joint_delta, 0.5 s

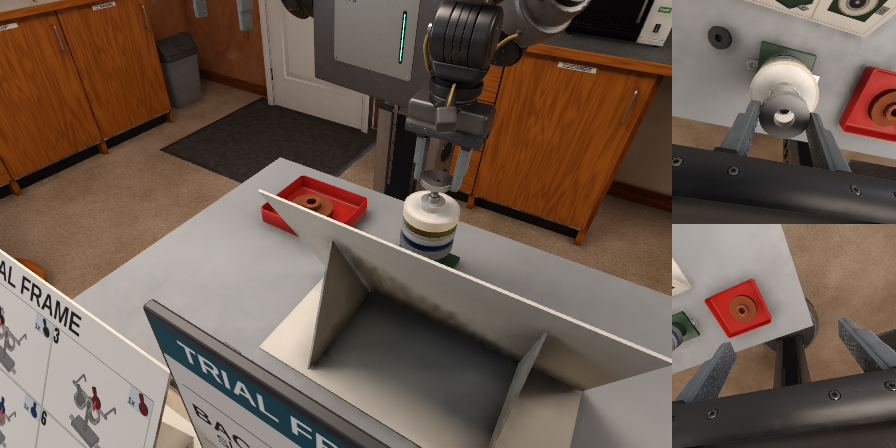R joints 157 2 -134 98 -39 61 -173, 455 -77 370, 0 0 -100, 0 -100 0, 110. L joints -31 138 37 133 -58 25 -2, 391 328 194, 0 -1 -100, 16 -99 0, 49. Torso joints 708. Camera 921 571 553, -59 -50 -63, -65 76 1

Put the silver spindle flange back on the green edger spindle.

L478501496507510472507490
